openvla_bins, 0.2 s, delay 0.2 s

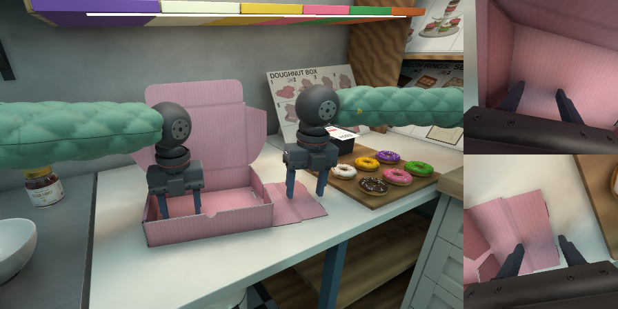R 177 90 590, 0 92 40, 99 -5 12, 65. L -112 134 548, 4 91 41, 98 -12 17, 59. Base. Camera 354, -4 -91 -40

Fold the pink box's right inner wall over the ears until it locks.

128 128 128 128 128 128 151 128 129 129 128 128 128 138 128 128 128
